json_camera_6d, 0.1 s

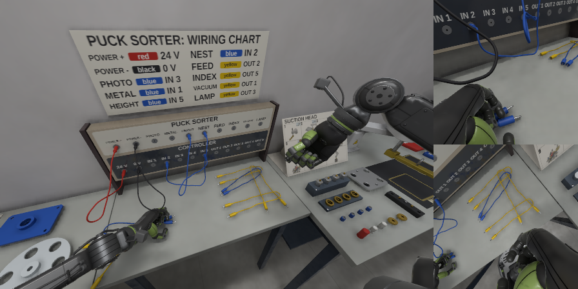R 188 41 418, -82 57 5, 31 38 87, 14, tips 17 27 106, 17 67 108, 7 43 74, -10 40 66, -21 40 59. L -188 313 593, 52 58 62, 7 70 -71, 13, tips 18 -27 106, 17 -67 107, 6 -44 74, -10 -41 66, -21 -39 59. Base. Head -17 36. Camera 608, 0 -81 -59
{"right": {"position": [0.188, 0.041, 0.418], "rotation": [-0.476, -0.731, 0.488, 0.313, 0.378, 0.871], "gripper": 0.014, "thumb": [0.017, 0.027, 0.106], "index": [0.017, 0.067, 0.108], "middle": [0.007, 0.043, 0.074], "ring": [-0.010, 0.040, 0.066], "little": [-0.021, 0.040, 0.059]}, "left": {"position": [-0.188, 0.313, 0.593], "rotation": [0.852, -0.415, -0.320, 0.071, 0.697, -0.713], "gripper": 0.013, "thumb": [0.018, -0.027, 0.106], "index": [0.017, -0.067, 0.107], "middle": [0.006, -0.044, 0.074], "ring": [-0.010, -0.041, 0.066], "little": [-0.021, -0.039, 0.059]}, "base": [0.000, 0.000, 0.000], "head": [-0.297, 0.627]}

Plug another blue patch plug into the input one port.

{"right": {"position": [0.187, 0.041, 0.418], "rotation": [-0.476, -0.731, 0.488, 0.314, 0.377, 0.871], "gripper": 0.014, "thumb": [0.017, 0.026, 0.106], "index": [0.017, 0.067, 0.108], "middle": [0.007, 0.044, 0.073], "ring": [-0.010, 0.040, 0.065], "little": [-0.021, 0.040, 0.059]}, "left": {"position": [-0.188, 0.322, 0.591], "rotation": [0.852, -0.428, -0.301, 0.071, 0.665, -0.744], "gripper": 0.013, "thumb": [0.018, -0.027, 0.106], "index": [0.017, -0.067, 0.108], "middle": [0.006, -0.043, 0.074], "ring": [-0.010, -0.041, 0.066], "little": [-0.021, -0.039, 0.059]}, "base": [0.000, 0.000, 0.000], "head": [-0.297, 0.627]}
